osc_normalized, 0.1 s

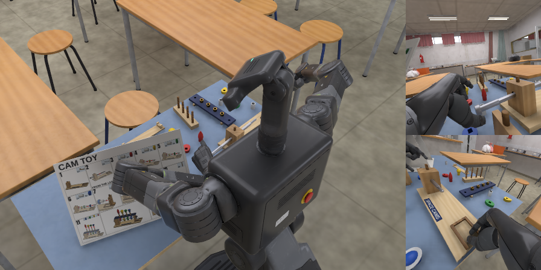R 377 -545 771, -24 37 -90, 85 53 0, 0, tips 15 38 125, 16 56 126, 7 44 74, -10 40 66, -21 39 60. L 358 -132 828, 49 -60 -64, -81 -3 -58, 50, tips 15 -4 125, 15 -93 126, 6 -44 74, -10 -40 66, -21 -39 60. Base. Camera -318 509 1878, 52 -47 -72, -67 -74 0

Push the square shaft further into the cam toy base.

[-0.003, -0.004, -0.010, 0.000, 0.000, 0.000, 1.00, 0.000, 0.000, 0.000, 0.000, 0.000, 0.000, 0.000, 0.000, 0.000, 0.000, 0.000, 0.000, 0.000, 0.000, 0.000, 0.003, 0.002, -0.021, 0.000, 0.000, 0.000, 0.24, 0.000, -0.030, 0.000, 0.000, 0.029, 0.005, 0.000, 0.000, 0.000, 0.000, 0.000, 0.000, 0.000, 0.000, 0.000, 0.000, 0.000, 0.000]
